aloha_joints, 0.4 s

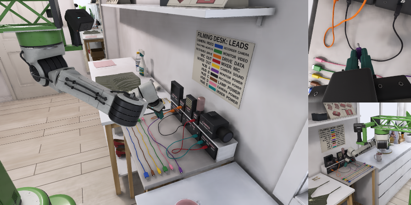R joints 55 79 -116 124 44 -60 58, 823 50 897, 38 18 -91, 43 -90 0, 11. Torso joints 461. Base. Camera 473 -799 1492, 30 82 -48, 94 -35 -1
[0.955, 1.387, -2.033, 2.169, 0.768, -1.051, 1.016, 0.12, 0.461, 0.000, 0.000, 0.000]

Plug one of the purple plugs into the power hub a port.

[0.915, 1.330, -1.982, 2.055, 0.742, -1.148, 1.202, 0.00, 0.461, 0.000, 0.000, 0.000]
